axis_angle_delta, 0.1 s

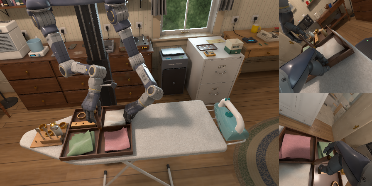R 503 55 999, 0 -1 -100, 90 -43 0, 42, tips 15 18 124, 23 76 125, 6 75 125, -10 40 66, -21 39 60. L 445 233 906, 0 -14 -99, 1 99 -14, 1, tips 15 -40 124, 20 -55 126, 4 -56 126, -14 -56 122, -27 -50 109. Base. Camera 1123 263 1649, -77 3 -64, 8 100 -5

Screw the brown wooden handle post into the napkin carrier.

right position: 0.0 0.0 0.0; rotation: 0.00 0.00 1.00 22.5; gripper: 4.3; thumb: 0.0 0.0 0.0; index: 0.0 0.1 0.0; middle: 0.0 0.0 0.0; ring: 0.0 0.0 0.0; little: 0.0 0.0 0.0
left position: 0.1 0.0 -0.1; rotation: -0.18 0.07 0.98 0.2; gripper: 0.0; thumb: 0.2 -1.9 -0.7; index: -0.1 1.4 -0.6; middle: 0.0 0.5 -0.2; ring: 0.1 0.5 -0.2; little: 0.0 0.1 0.0
base: 0.0 0.0 0.0
